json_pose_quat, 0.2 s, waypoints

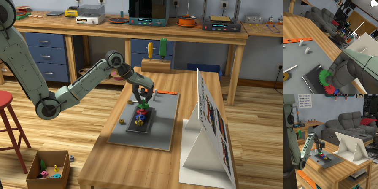R 616 -96 93, 5 -2 -100, 91 -42 5, 2, tips 20 40 149, 22 68 151, 8 54 76, -13 51 67. Base. Camera -8 -1076 740, 47 75 -47, 85 -52 1
{"arm": {"position": [0.616, -0.096, 0.093], "rotation": [0.020, 0.841, 0.540, 0.014], "gripper": 0.002, "thumb": [0.020, 0.040, 0.149], "index": [0.022, 0.068, 0.151], "middle": [0.008, 0.054, 0.076], "ring": [-0.013, 0.051, 0.067]}, "base": [0.000, 0.000, 0.000]}

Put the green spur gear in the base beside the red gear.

{"arm": {"position": [0.616, -0.096, 0.091], "rotation": [0.019, 0.841, 0.541, 0.013], "gripper": 0.000, "thumb": [0.021, 0.048, 0.146], "index": [0.023, 0.060, 0.147], "middle": [0.008, 0.053, 0.077]}}
